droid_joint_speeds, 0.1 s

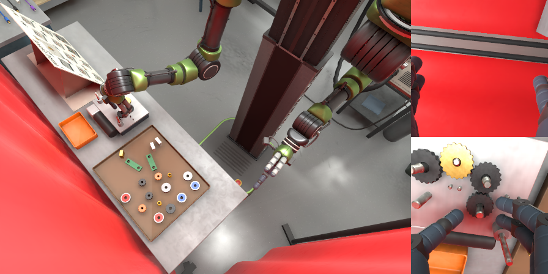R joints 16 4 108 -34 -91 -124, 473 -394 932, 0 1 -100, -20 98 1, 38, tips 0 -28 146, 12 27 147, -12 27 147. L joints -7 -55 140 -10 -31 13, 359 215 1071, 100 0 7, 7 0 -100, 126, tips 0 75 145, 12 -74 147, -12 -74 147. Torso joints 696. Base. Camera 694 193 1857, -36 -24 -90, -67 74 7

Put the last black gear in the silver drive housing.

[-0.35, 0.13, 0.25, -0.09, -0.38, -0.09, 0.70, 0.000, 0.000, 0.000, 0.000, 0.000, 0.000, 0.000, 0.000, 0.000, 0.01, 0.00, 0.00, 0.01, 0.00, -0.01, 0.00, 0.000, 0.000, 0.000, 0.000, 0.000, 0.000, 0.000, 0.000, 0.000, -0.001, 0.000, 0.000, 0.00]
